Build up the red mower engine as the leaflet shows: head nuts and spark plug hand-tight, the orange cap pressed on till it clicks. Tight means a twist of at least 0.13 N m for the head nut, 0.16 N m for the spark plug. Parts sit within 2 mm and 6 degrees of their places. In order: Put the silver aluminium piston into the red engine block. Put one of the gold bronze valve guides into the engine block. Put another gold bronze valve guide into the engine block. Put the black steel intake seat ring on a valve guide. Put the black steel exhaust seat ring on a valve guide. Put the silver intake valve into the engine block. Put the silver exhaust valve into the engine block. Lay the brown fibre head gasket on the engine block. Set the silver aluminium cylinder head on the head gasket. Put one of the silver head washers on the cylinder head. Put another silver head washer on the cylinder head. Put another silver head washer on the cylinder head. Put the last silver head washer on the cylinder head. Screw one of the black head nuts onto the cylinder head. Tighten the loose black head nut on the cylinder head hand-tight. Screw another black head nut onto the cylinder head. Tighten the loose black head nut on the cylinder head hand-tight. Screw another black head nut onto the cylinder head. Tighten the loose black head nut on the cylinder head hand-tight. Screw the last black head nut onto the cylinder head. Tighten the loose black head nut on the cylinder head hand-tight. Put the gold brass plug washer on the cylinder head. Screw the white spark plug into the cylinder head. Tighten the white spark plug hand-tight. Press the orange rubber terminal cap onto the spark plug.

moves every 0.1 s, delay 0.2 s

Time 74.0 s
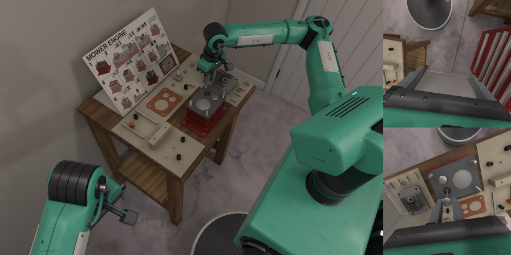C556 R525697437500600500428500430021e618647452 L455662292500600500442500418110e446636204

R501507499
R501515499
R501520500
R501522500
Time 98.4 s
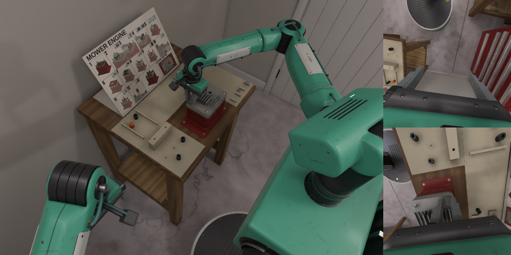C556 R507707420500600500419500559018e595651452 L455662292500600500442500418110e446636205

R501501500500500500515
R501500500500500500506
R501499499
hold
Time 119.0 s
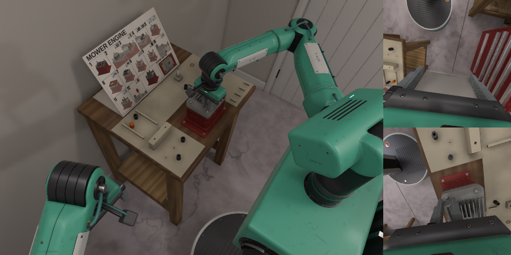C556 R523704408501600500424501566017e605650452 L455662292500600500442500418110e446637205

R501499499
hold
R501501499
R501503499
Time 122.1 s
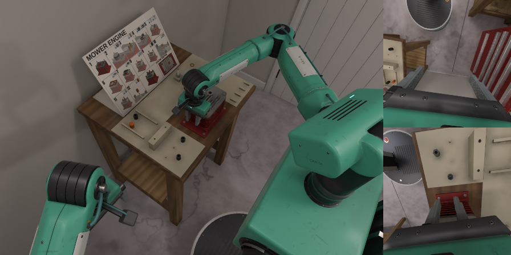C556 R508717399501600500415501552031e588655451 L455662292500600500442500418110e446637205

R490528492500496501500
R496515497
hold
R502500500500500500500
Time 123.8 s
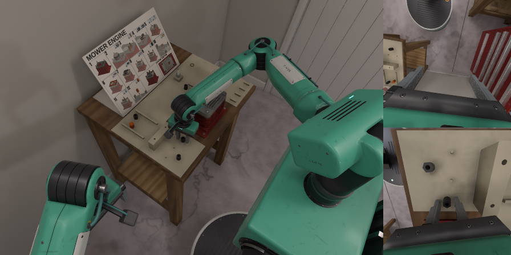C556 R500739394500600500410500544031e575667447 L455662292500600500442500418110e446637205

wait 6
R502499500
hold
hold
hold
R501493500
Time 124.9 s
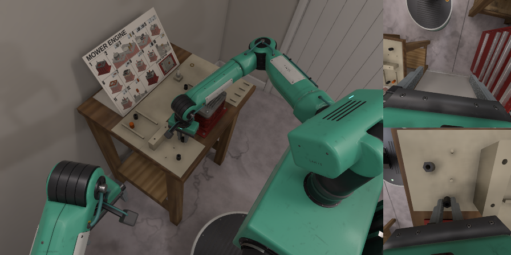C556 R500739394500600500410500543018e575667447 L455662292500600500442500418110e446637205

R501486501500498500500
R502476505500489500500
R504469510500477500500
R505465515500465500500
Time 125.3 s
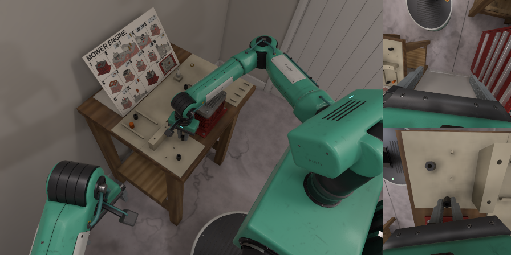C556 R501735394501600500408501540018e576666447 L455662292500600500442500418110e446637205

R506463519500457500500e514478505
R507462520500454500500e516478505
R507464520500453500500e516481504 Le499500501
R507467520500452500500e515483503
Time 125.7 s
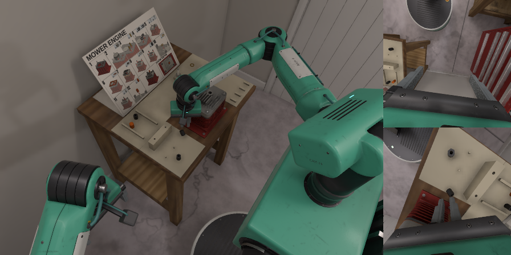C556 R502721400500600500400500494013e581657449 L455662292500600500442500418110e446637205

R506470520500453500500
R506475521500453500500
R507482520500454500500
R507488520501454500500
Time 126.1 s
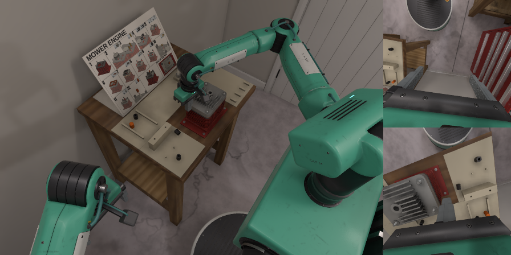C556 R505706409500600500429500430000e589650451 L455662292500600500442500418110e446637205

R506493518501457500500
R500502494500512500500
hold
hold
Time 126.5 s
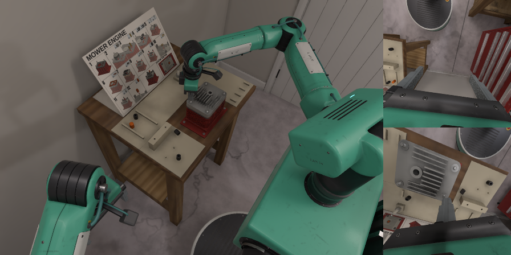C556 R507701418500600500490500400000e594649452 L455662292500600500442500418110e446637205

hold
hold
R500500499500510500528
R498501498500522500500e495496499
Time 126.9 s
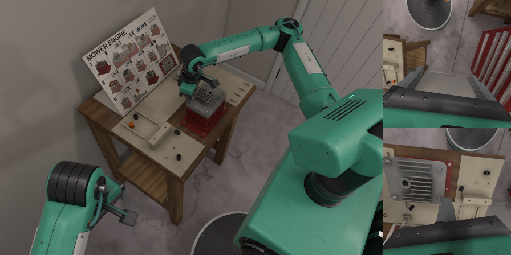C556 R506702415500600500465500406000e592649451 L455662292500600500442500418110e446637205

R497502496501533499500
R496502495501541499500
R495504494501546499500
R495506494502548499500
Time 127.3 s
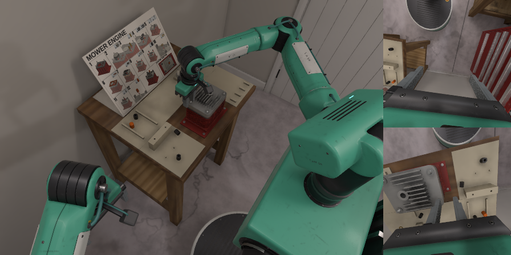C556 R505703414501600501432501427028e591648451 L455662292500600500442500418110e446637205

R495507494503547499500
R496508495503548499500e486500497
R496510495503548500500e487501497
R495512494504547501500e487502497
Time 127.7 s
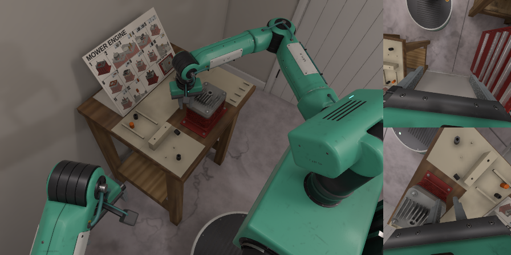C556 R502706411504600503401504490028e585649450 L455662292500600500442500418110e446637205

R495513494504547500500
R495513495504548501500
R495514495505548501500
R496514494505548501500
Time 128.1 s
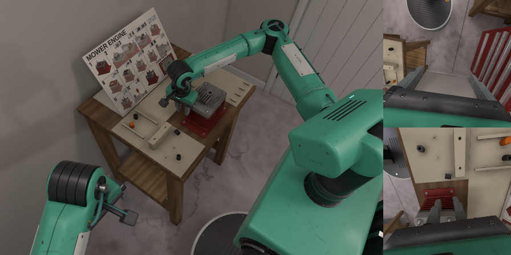C556 R500711409506600505414503551028e580650449 L455662292500600500442500418110e446637205

R496513494505548502500
R495513494505547503500
R495513495505547503500e489507496
R496514495505547503500e489505496
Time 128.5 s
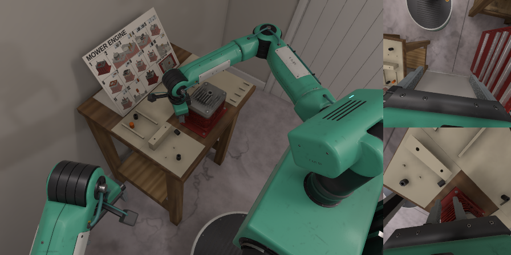C556 R497718407509599507480495598028e574653447 L455662292500600500442500418110e446637205

R496515494504547504500
R496517495504542504500
R497521497503529502500
R499523498501515501500
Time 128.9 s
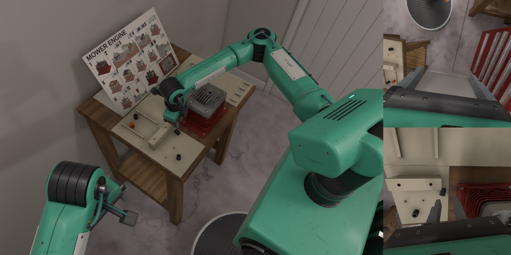C556 R495724405509599508542489590028e571656446 L455662292500600500442500418110e446637205

R501515499
hold
hold
hold
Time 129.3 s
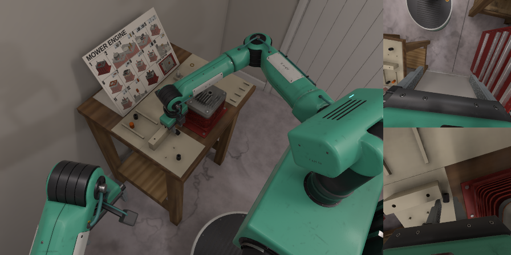C556 R494732404509599508566488574028e569661445 L455662292500600500442500418110e446637205

R501504500
R502508500
R502510500
R501510500
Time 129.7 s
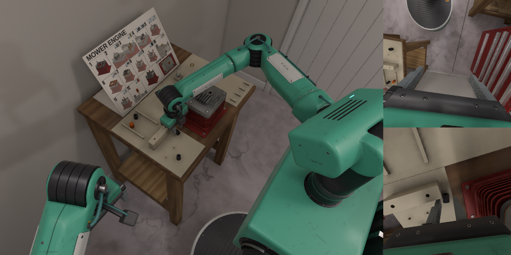C556 R494734404509599508566488574028e569662445 L455662292500600500442500418110e446637205

R501509500
R501508500
R501506500
R501503500
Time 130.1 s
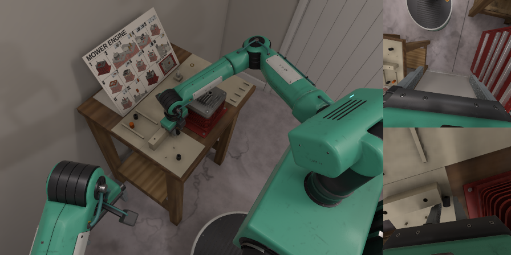C556 R494738404509599508566488574028e569664445 L455662292500600500442500418110e446637205

R501501500
hold
R501499500500500500472
hold
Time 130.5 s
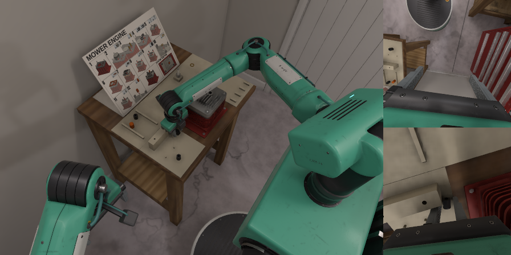C556 R494740404509599508566488574028e569665444 L455662292500600500442500418110e446637205

hold
hold
hold
hold
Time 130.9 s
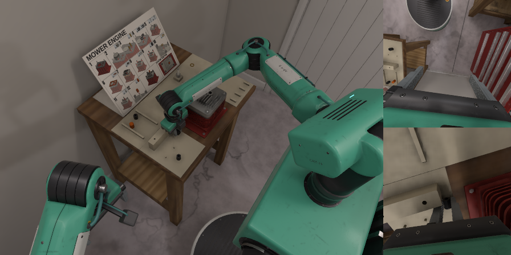C556 R494740404510599508566488574018e568665444 L455662292500600500442500418110e446637205

R501493500
R501485500
R501476500
R502470499499500501500
R500463498496500505500e512484506
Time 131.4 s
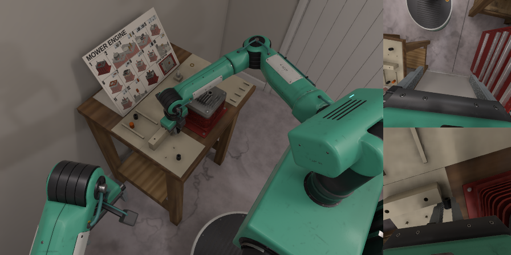C556 R494737404509599508566488574018e569664445 L455662292500600500442500418110e446637205

R500460499493500509500e520485508
R505465503494496507500e522486508
R512472509497491502500e518488506
R518468515500486500500
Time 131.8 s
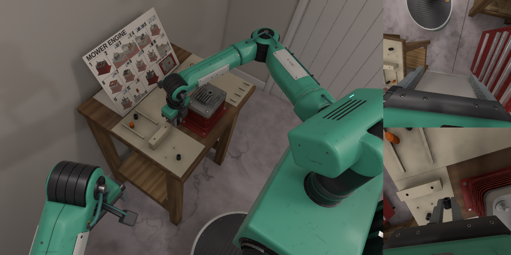C556 R494722403502600502566497575018e574657447 L455662292500600500442500418110e446637205

R524462520500481500500
R532464527500474500500
R538473531500470500500
R541481535500467500500
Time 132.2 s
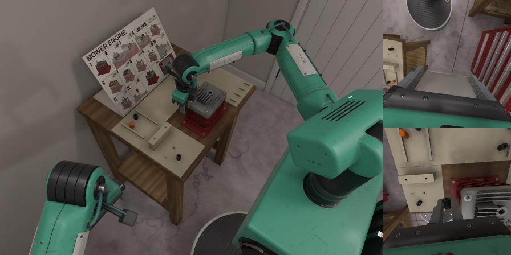C556 R501707410499600500549500587018e586651450 L455662292501600500442500418110e446637205

R543489537500465499500
R544493538501464499500e552499499
R544494537501464500500
R542493535500466500500
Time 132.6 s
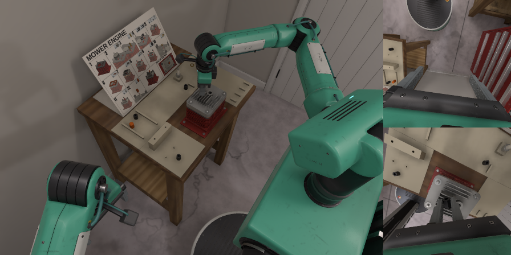C556 R521698427500600499495501600018e607649452 L455662292500600500442500418110e446637205

R540494534500467500500
R531495526501474500500
R521497518500482500500
R509499507496490505500
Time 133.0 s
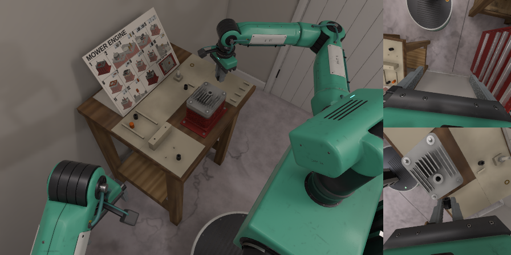C556 R538696443499600499447500585018e629650450 L455662292500600500442500418110e446637205

R499501499491497511500
R495502494488500516500
R494502493486500519500
R494502493483500521500
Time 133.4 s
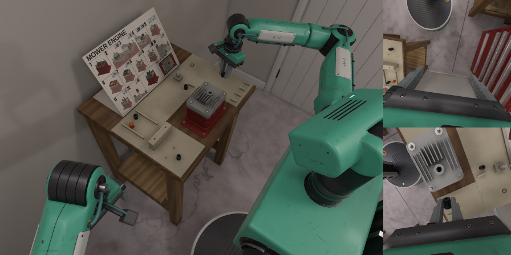C556 R541696445489599490437501578018e639652447 L455662292500600500442500418110e446637205

R493501493482500523500
R492500492481500524500
R492499492480500525500
R493499493480500525500
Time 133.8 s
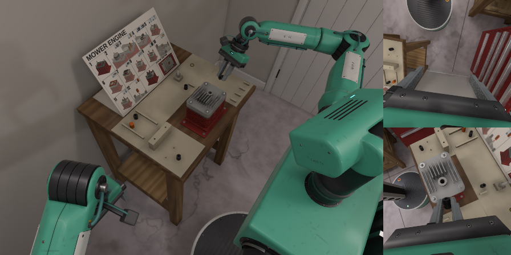C556 R538697442459585466437500577018e650654442 L455662292500600500442500418110e446637205

R493499494480501525500
R494498495480501524500
R495498495481500523500
R496497496483500521500
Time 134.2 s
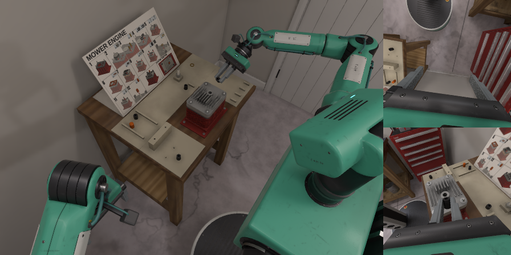C556 R535697440433550445437500578016e658655438 L455662292500600500442500418110e446637205

R497497496484500520500
R498497497487500517500
R499499498490500514500
R499506498494501508500
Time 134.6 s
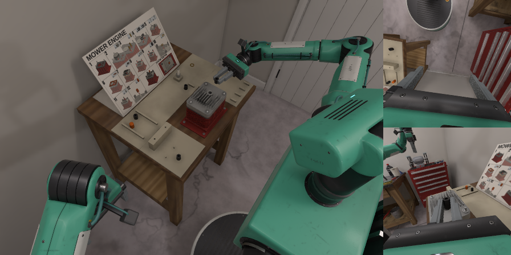C556 R533697439424517438437501578016e656657439 L455662292500600500442500418110e446637205

R500514498e492503505
R501515498
R500511499
R500507499
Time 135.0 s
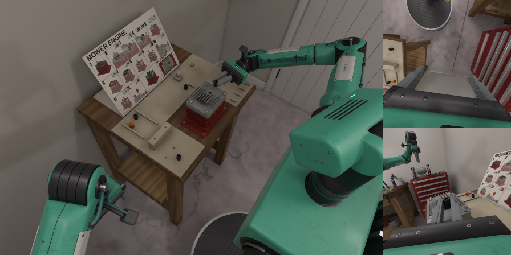C556 R533701439422500438438500578016e653659440 L455662292500600500442500418110e446637205

R500502499
R501500499
hold
hold
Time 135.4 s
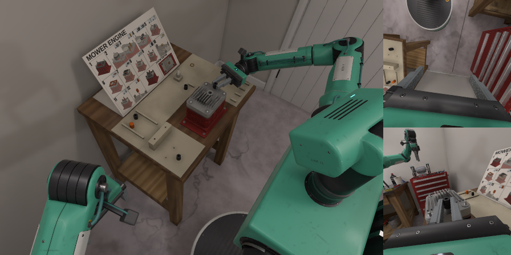C556 R532704438422500438438500578016e652660441 L455662292500600499442500418110e446637205

hold
hold
hold
R500499498
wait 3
R500502499
R500505498
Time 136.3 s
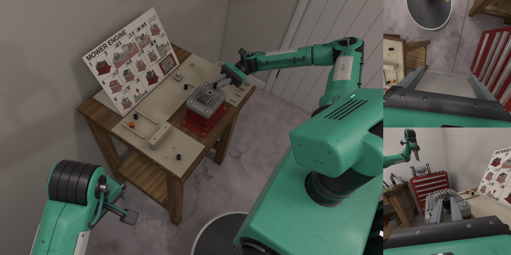C556 R532704438422501438438500578016e652660441 L455662292500600499442500418110e446637205

R500504499
R500502499
R501501499
hold
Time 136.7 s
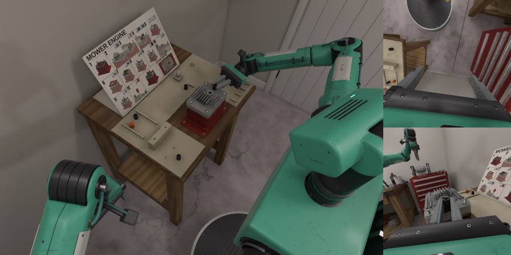C556 R532706438422500438438500578016e651661441 L455662292500600499442500418110e446637205

R500500499
hold
hold
R500499499500500500514
R500499499500500500510
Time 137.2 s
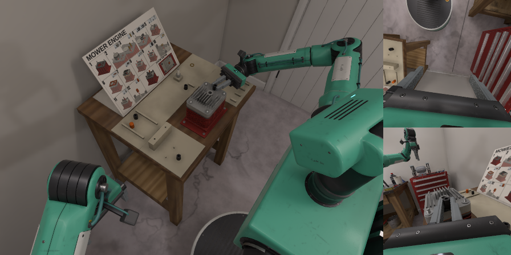C556 R532706438422500438438500578016e651661442 L455662292500600500442500418110e446637205

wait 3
R501499499
hold
hold
R504499501
R507498504
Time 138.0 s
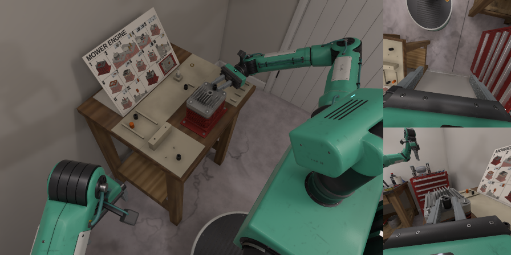C556 R532706438422500437437500578026e651661442 L455662292500600499442500418110e446637205

R510497506
R511495507
R510483507
R508473505501499499505
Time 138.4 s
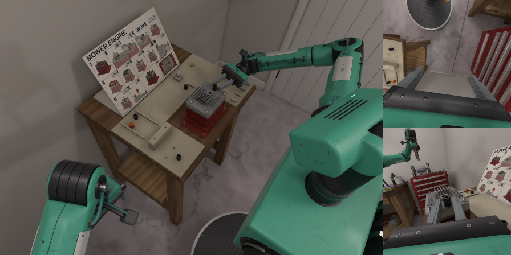C556 R535706440422500438438500578026e652660441 L455662292500600499442500418110e446637205

R503481500505499495500
R498494496509500489500
R496499496512500485500
R496500496514500482500
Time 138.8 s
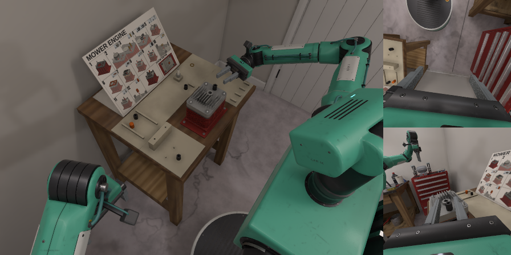C556 R538698442422505437437500578031e657657439 L455662292500600499442500418110e446637205

R496500495517500479500
R496500495518500478500
R497499496519500477500
R497499496520500476500
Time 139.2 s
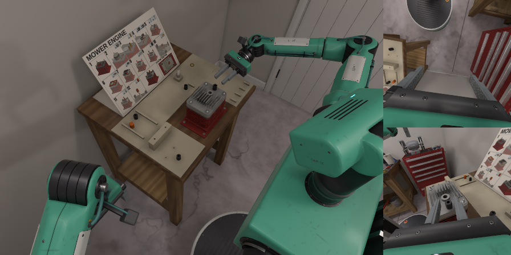C556 R536699441429539442437500577031e659655437 L455662292500600499442500418110e446637205

R497499497520500475500
R498499498520500475500e470496516 Le500499501
R498498498520501476500
R499496498519501477500
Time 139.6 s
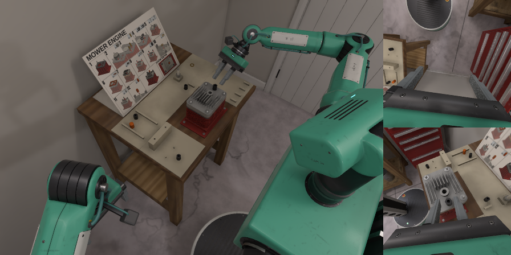C556 R534698439450576458437500577031e653655441 L455662292500600499442500418110e446637205

R500496498517500479500
R500496498515500480500
R500496499513500483500
R500496499511500487500
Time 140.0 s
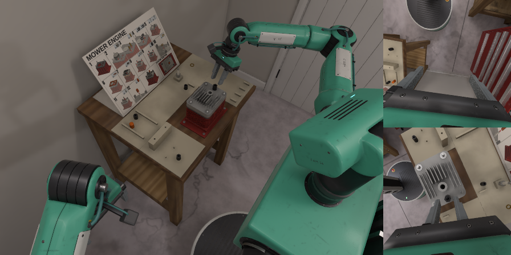C556 R533697439480597484437500578031e638652447 L455662292500600499442500418110e446637205

R501497499506500492500
R501499498502500497500
R501500499
hold
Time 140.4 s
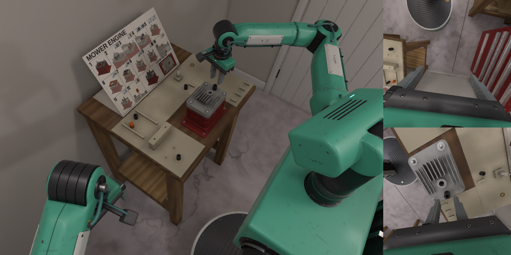C556 R533696439499600499438500578031e626650450 L455662292500600500442500418110e446637205

hold
hold
R501499499500490500500e499496500
R501499499500478500500
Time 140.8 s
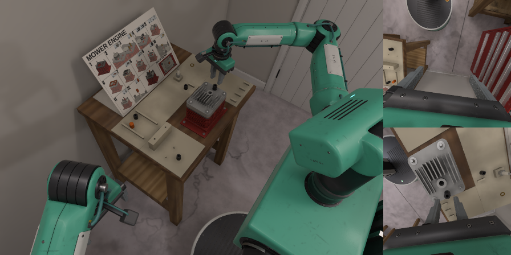C556 R533696439500600500437500578031e625650450 L455662292500600500442500418110e446637205

R501499499500467500500
R501500499500458500500
R501500500500454500500
R500500500500452500500
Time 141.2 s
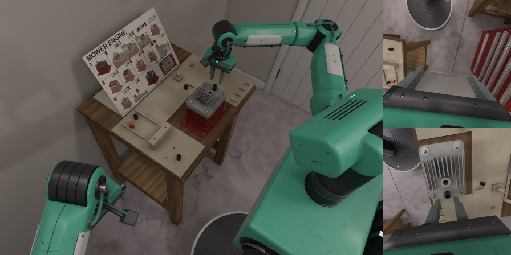C556 R533696439500600500417500556031e625649450 L455662292500600500442500418110e446637205

R500500499500452500500e498500501
R501500499500452501500 Le499501502
R501500499500453501500e500499500 Le499503502
R501501499501456500500
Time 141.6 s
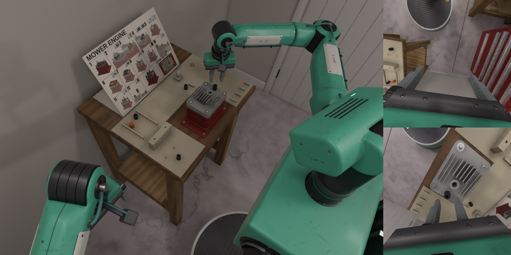C556 R533696439500600500402500478031e625650451 L455662292500600500442500418110e446636205

R500503499501466500500
R501508499500479500500
R501506499500490500500
R501501499500497500500
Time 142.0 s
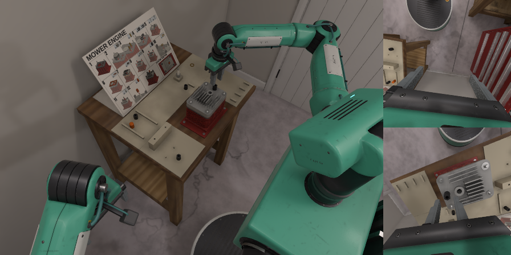C556 R533698439500600500431500428031e625650450 L455662292500600500442500418110e446637205

hold
hold
R500502500500490500500
R500505500500479500500
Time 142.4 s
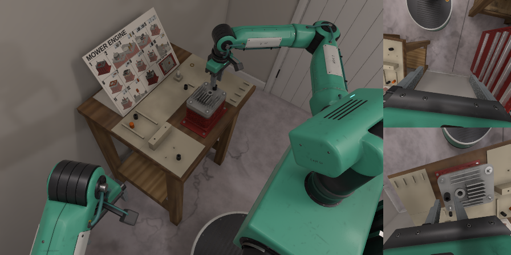C556 R533699439500600500435500424031e626651450 L455662292500600500442500418110e446637205

R501505500500475500500
R501506500500477500500
R501508499500486500500
R501510499
